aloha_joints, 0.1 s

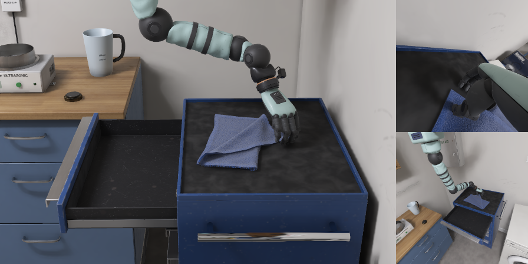R joints -89 9 72 48 -48 10, 150 464 976, 0 0 -100, 83 55 0, 41, tips 15 18 124, 23 75 126, 5 75 125, -13 74 122, -34 75 109. Torso joints 582. Base. Camera 1622 228 1710, -90 -1 -44, 0 100 -1
[-1.556, 0.165, 1.261, 0.832, -0.831, 0.181, 0.43, 0.015, 0.018, 0.124, 0.023, 0.075, 0.126, 0.005, 0.075, 0.125, -0.013, 0.074, 0.122, -0.034, 0.075, 0.109, 0.582, 0.000, 0.000, 0.000]

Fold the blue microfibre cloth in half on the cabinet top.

[-1.557, 0.163, 1.257, 0.830, -0.825, 0.185, 0.35, 0.015, 0.023, 0.124, 0.022, 0.070, 0.126, 0.005, 0.071, 0.125, -0.013, 0.070, 0.122, -0.033, 0.070, 0.109, 0.582, 0.000, 0.000, 0.000]
